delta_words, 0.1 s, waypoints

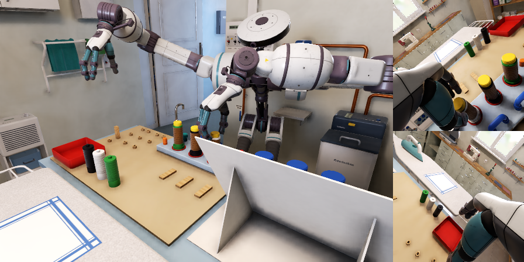R -381 151 1001, 0 100 0, -38 0 -92, 119, tips 21 -13 152, 30 130 154, 6 130 154. L 54 324 770, 0 100 0, 80 0 61, 48, tips 22 -24 153, 30 -92 155, 6 -92 154. Base. Camera 479, -1 38 92, 100 2 0

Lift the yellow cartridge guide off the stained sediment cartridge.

R right 0t500500500i500500500m500500500 L down 5 near 1 open 1t500500500i499500500m500501500 B501500500
